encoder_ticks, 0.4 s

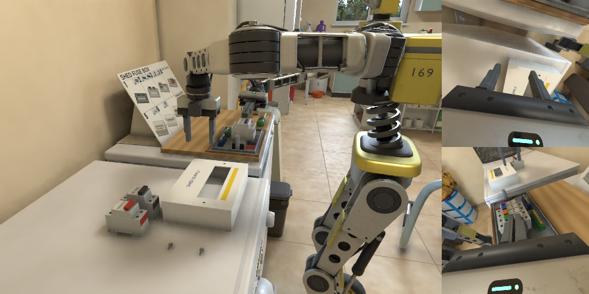R joints 48 52 -67 93 -45 50 -85, 440 -92 951, 3 93 -36, 100 -3 1, 3. L joints 95 50 -104 97 -88 80 -34, 465 247 969, 0 0 -100, -99 -16 0, 60. Torso joints 459. Base. Camera 100 948 1277, 36 -85 -39, -92 -39 -1
2593,2640,1287,3105,1537,2613,1077,3,3130,2618,870,3154,1045,2960,1657,60,459,0,0,2048

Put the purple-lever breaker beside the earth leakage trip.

2596,2640,1282,3106,1531,2612,1084,6,3147,2482,871,3196,1063,2957,1831,60,456,0,0,2048
